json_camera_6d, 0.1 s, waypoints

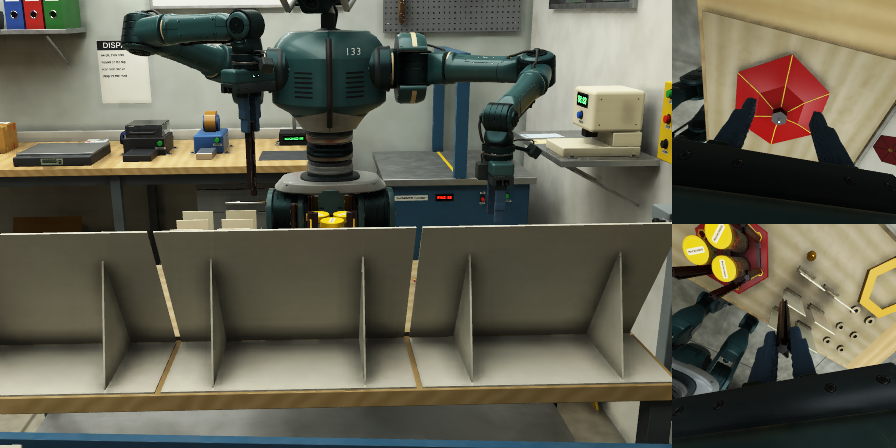R -183 -208 1571, 1 96 28, -68 21 -70, 15. L 349 -25 1614, 1 96 28, 1 28 -96, 62. Base. Camera 597, -1 -96 -28
{"right": {"position": [-0.183, -0.208, 1.571], "rotation": [0.729, 0.180, -0.661, -0.685, 0.208, -0.698], "gripper": 0.015}, "left": {"position": [0.349, -0.025, 1.614], "rotation": [1.000, -0.016, 0.005, 0.009, 0.279, -0.960], "gripper": 0.062}, "base": [0.000, 0.000, 0.000]}

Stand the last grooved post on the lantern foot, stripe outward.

{"right": {"position": [-0.063, -0.223, 1.569], "rotation": [0.430, 0.243, -0.870, -0.903, 0.130, -0.410], "gripper": 0.000}, "left": {"position": [0.348, -0.025, 1.614], "rotation": [1.000, -0.011, 0.002, 0.005, 0.281, -0.960], "gripper": 0.062}, "base": [0.000, 0.000, 0.000]}
